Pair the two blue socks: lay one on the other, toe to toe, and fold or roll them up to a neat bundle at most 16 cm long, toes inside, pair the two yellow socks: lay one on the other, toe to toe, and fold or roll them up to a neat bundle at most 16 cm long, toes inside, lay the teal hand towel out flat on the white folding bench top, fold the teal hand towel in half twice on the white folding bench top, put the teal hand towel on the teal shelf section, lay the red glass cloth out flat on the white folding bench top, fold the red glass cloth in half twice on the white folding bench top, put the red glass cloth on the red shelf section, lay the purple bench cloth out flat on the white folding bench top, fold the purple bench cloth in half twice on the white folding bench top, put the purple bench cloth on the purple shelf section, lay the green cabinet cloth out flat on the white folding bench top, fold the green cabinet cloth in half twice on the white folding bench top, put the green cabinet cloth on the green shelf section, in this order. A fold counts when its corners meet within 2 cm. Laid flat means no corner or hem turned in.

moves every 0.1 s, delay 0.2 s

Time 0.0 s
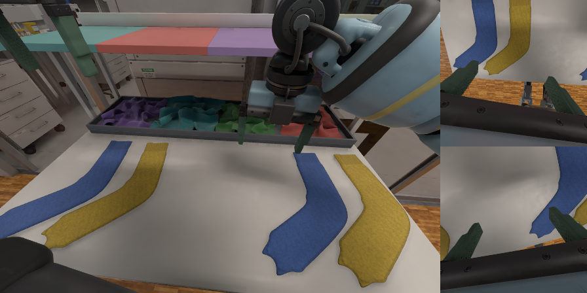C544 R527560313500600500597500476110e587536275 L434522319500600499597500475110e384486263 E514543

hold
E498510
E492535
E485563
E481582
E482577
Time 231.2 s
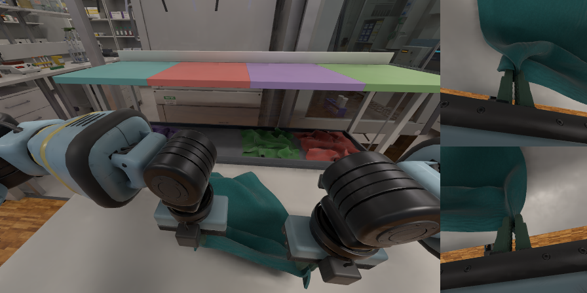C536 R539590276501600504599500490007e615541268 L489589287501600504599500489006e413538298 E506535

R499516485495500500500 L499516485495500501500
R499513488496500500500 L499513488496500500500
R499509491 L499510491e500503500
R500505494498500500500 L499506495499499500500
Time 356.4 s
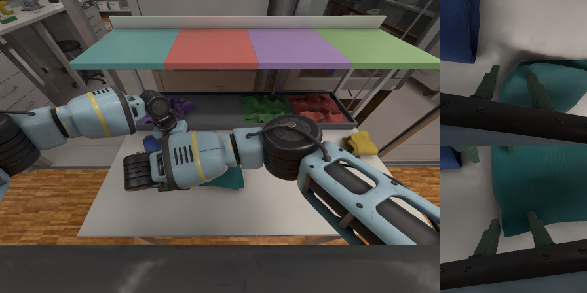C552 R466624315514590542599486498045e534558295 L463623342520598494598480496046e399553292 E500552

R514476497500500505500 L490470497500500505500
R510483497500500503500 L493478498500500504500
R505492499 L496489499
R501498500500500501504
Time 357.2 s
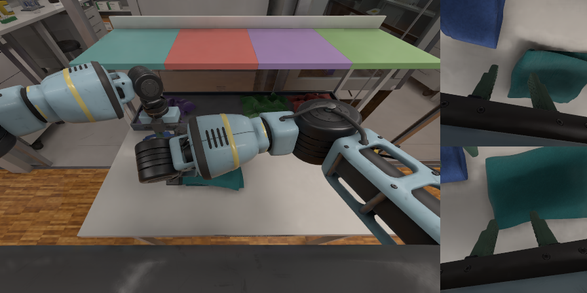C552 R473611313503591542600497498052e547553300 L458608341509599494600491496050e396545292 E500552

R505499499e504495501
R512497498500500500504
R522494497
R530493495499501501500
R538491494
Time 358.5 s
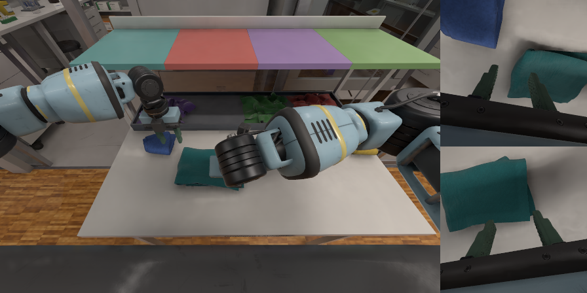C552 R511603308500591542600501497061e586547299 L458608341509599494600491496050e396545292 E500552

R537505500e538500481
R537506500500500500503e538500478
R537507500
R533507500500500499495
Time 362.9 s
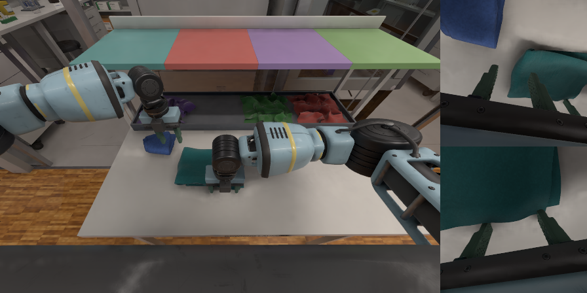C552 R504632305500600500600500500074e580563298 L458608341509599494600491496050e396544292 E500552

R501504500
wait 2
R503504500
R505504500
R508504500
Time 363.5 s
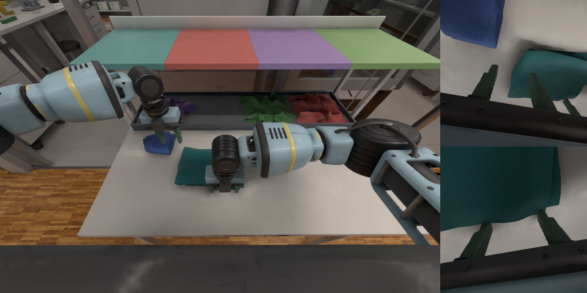C552 R504632305500600500600500500074e579563298 L458608341509599494600491496050e396544292 E500552

R510505500
R511506500
R511506500
R509506500
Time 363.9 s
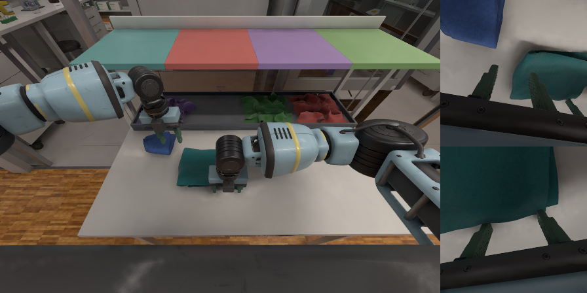C552 R507632305500600500600500500074e582563298 L458608341509599494600491496050e396544292 E500552

R507506500
R505506500
hold
hold
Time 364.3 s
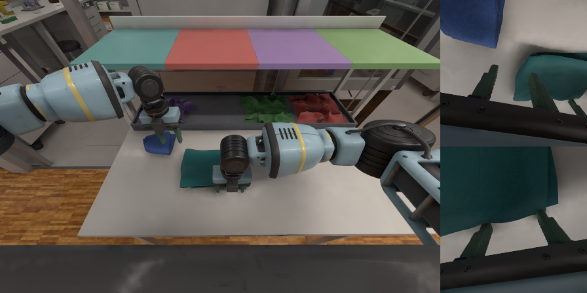C552 R509632306500600500600500500074e584563297 L458608341509599494600491496050e396544292 E500552

hold
R503502500498501501500 L504499501
R503497500 L507498502499500501505
R504493500 L512497502
R503489501500501501500 L515498502500500502500
R503489503503501501500 L520499501500500502500
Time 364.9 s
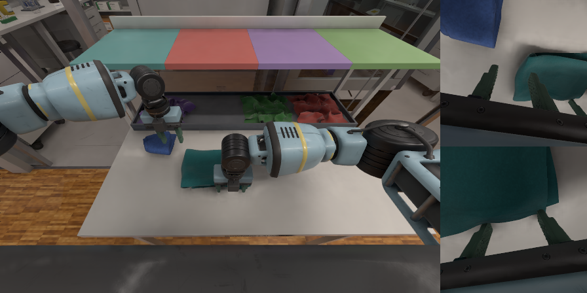C552 R510632305500600499600500500074e585562297 L459608341508599494600491496055e398544293 E500552

R504492503505500501500 L524501500499499502500
R506494504509500500500 L530503499497499503500
R507495506512500500503e506491500 L535505499497499503503
R507495507513500500500 L539505499497499503500
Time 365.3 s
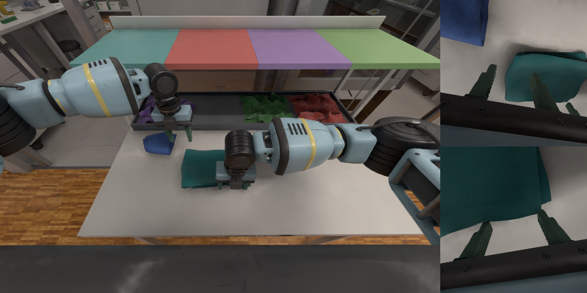C552 R512628306499600503600501499075e588560297 L467607342506600493600494497055e405543296 E500552

R506496506513500500496 L539506499497499503504e541501510
R505497506511500500500 L538506499498499502500
R505498505507500500500 L537506499
R505499504504500500500 L537508499499500500500
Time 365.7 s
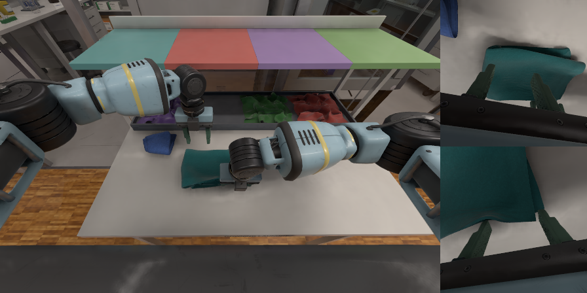C552 R514625309499598521600501499074e590557296 L483609341501599488600499499060e421545301 E500552

R504500503 L536510499
R504501503 L536512497
R503502503500500499503 L535512497501500500500
R503501503 L532512497e534505496
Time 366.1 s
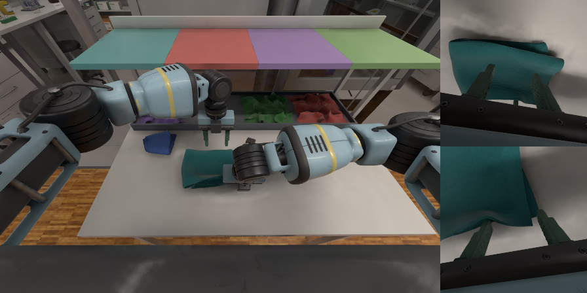C552 R516625311499596528600501499074e592557296 L499613341500599486600500499060e437548303 E500552

R502501503 L528511497e531504495
R502501502500500500495 L521509498e523505496
R501502501 L514508498
L507503500
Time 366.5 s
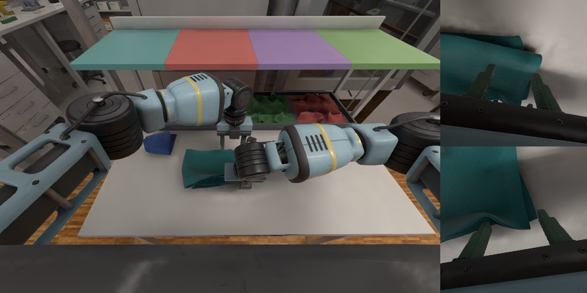C552 R518625312500596529600500499077e593557296 L513618340500599487600500499060e452551301 E500552

hold
L500500500
hold
hold
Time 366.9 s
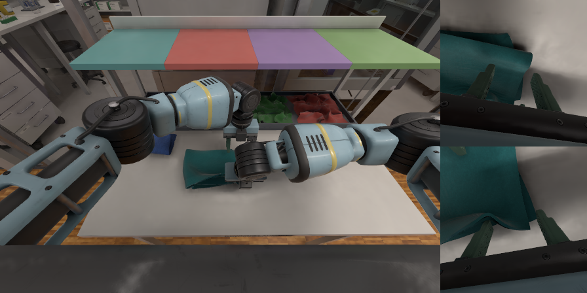C552 R518625312500596529600500499072e593557295 L517620339500599487600500499060e456552300 E500552

hold
R500500497
R500499493
R500499489
R500499488
R501498489
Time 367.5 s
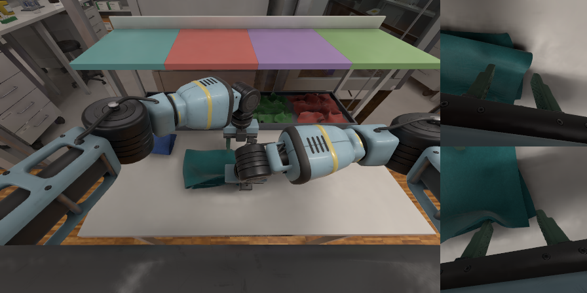C552 R518625310500596528600500499072e593557295 L517620339500599487600500499060e456552300 E500552

R501496492
R500492496
R499488500
R500486502
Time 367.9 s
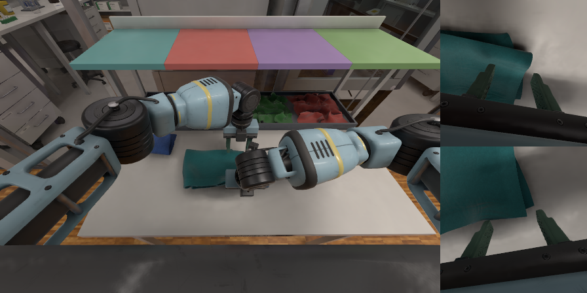C552 R518624306500596529600500499072e594558295 L517620339500599487600500499060e456552300 E500552

R500487502e500490502
Re500492502
R499498500
hold
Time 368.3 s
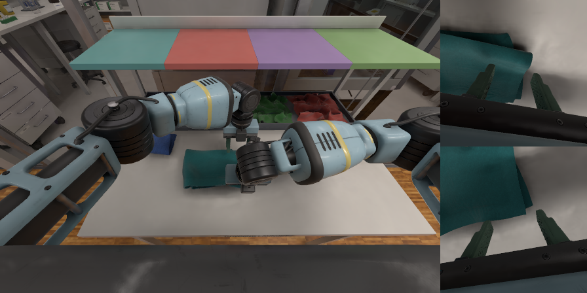C552 R518618307500596529600500499072e594554295 L517619339500599487600500499060e456552300 E500552

hold
R501501504501500502497 L499502500500500502503
R502502509501500503494 L499504500500500503500
R503504513500500505500 L498506500500500504500
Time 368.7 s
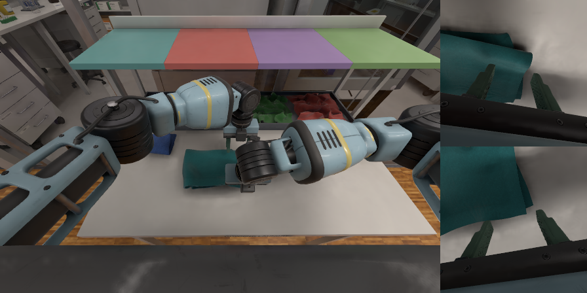C552 R518618307500596529600501499072e594553296 L517619339500599487600500499060e456552300 E500552

R503506515500500506496 L497507500500500505493
R503507514500500505500 L498508500500500505500
R503507512501500504500 L498509500500500504500
R502508507 L499509500
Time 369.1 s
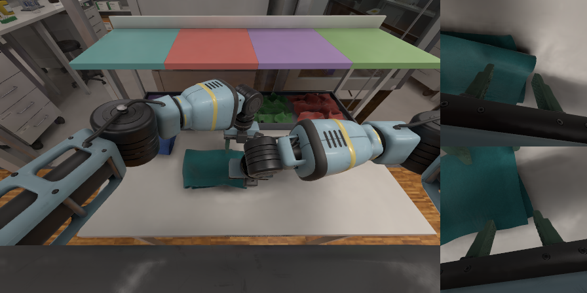C552 R519620312493595529600508499062e598555294 L516622339493599487600507499057e459553299 E500552

R500511502 L499510500
R499513501 L500511500
R500514501 L500511500
R501515501 L500511500
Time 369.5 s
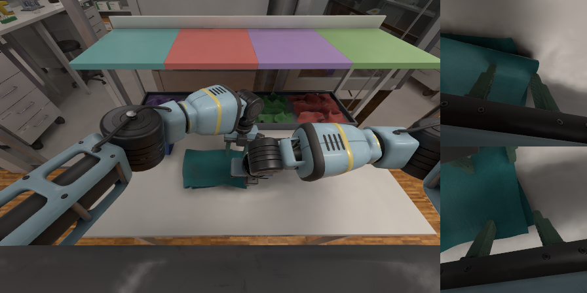C552 R519624315490595530599510499062e600557292 L515626339491599487600509499056e462555298 E500552

R501514500e499505499 L500510500
R500511500e499502500 L500508500
R500507500 L500506500
hold
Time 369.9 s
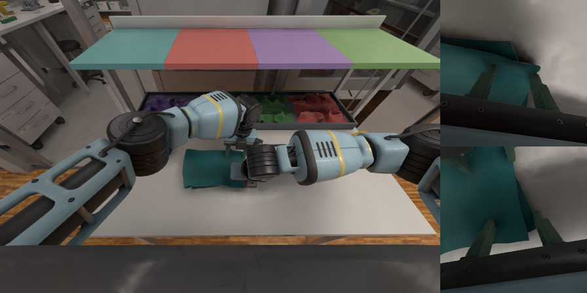C552 R520630315490595530599511499062e600560292 L515630339491599487600509499056e463558297 E500552

hold
R500505500
R500506500499500499490 L500505500499500499492
R499508500499500499490 L499506500
R499509499499500499490 L499506500500500500492
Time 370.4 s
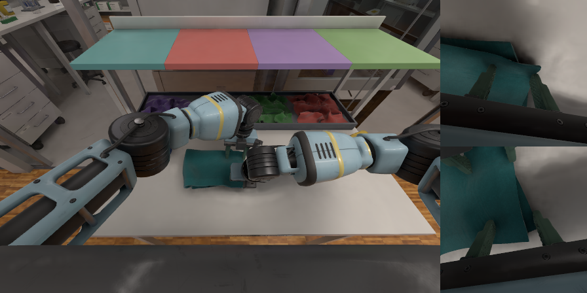C552 R519631316490595530599511499062e600561292 L515631339491599487600509499056e464558297 E500552

R498508499 L498506500
L498506500500500499490
R497508499 L498506500499500499490
R499508499499500498490 L499506500499500499493
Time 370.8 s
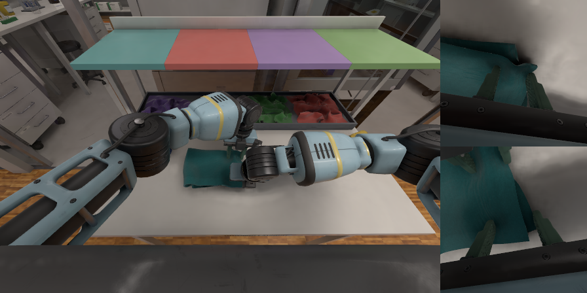C552 R519631316490595531599511499061e599561292 L515631339490599487600510499042e463558297 E500552

R499509499499500499490 L498506500
R501509499499500498490 L498506500500500499490
R501509499499500498490 L498506500
R501509500498500498490 L498506501499500500490
